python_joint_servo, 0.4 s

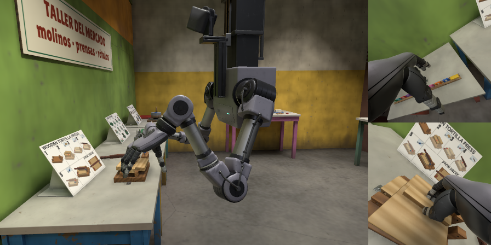R joints 1 31 105 22 -64 17, 504 -431 96, 6 2 -100, 99 -13 6, 19, tips 16 31 124, 22 66 126, 5 64 125, -12 43 55, -28 40 51. L joints 21 16 135 17 -115 13, 463 308 302, 3 -1 -100, -100 0 -3, 96, tips 15 12 123, 26 -106 124, 5 -106 125, -16 -106 122, -40 -102 103. Torso joints 518. Base. Camera 490 1005 566, -21 -96 -17, -98 22 -1
right.servo_j([0.019, 0.539, 1.829, 0.389, -1.122, 0.290])
right.gripper.move(0.019)
right.move_thumb(0.016, 0.031, 0.124)
right.move_index(0.022, 0.066, 0.126)
right.move_middle(0.005, 0.064, 0.125)
right.move_ring(-0.012, 0.043, 0.055)
right.move_little(-0.028, 0.040, 0.051)
left.servo_j([0.364, 0.281, 2.360, 0.304, -2.012, 0.227])
left.gripper.move(0.096)
left.move_thumb(0.015, 0.012, 0.123)
left.move_index(0.026, -0.106, 0.124)
left.move_middle(0.005, -0.106, 0.125)
left.move_ring(-0.016, -0.106, 0.122)
left.move_little(-0.040, -0.102, 0.103)
torso.move(0.518)
base.move(0.000, 0.000, 0.000)

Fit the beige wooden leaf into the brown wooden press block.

right.servo_j([0.070, 0.506, 1.749, 0.405, -1.151, 0.232])
right.gripper.move(0.004)
right.move_thumb(0.021, 0.072, 0.102)
right.move_index(0.020, 0.042, 0.116)
right.move_middle(0.005, 0.044, 0.115)
right.move_ring(-0.012, 0.043, 0.056)
right.move_little(-0.027, 0.040, 0.051)
left.servo_j([0.364, 0.280, 2.360, 0.303, -2.011, 0.226])
left.move_index(0.026, -0.105, 0.124)
